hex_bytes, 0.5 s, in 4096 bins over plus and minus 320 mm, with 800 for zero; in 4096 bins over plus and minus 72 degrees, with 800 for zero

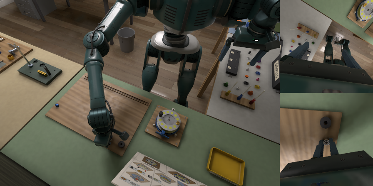R -119 660 225, 0 100 1, -17 1 -99, 20. L 390 405 456, 0 100 0, -98 0 19, 110. Base. Camera 681, 2 81 58, 100 -2 0

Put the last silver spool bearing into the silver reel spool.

921772719800800800EA3800800800800800800000800800800
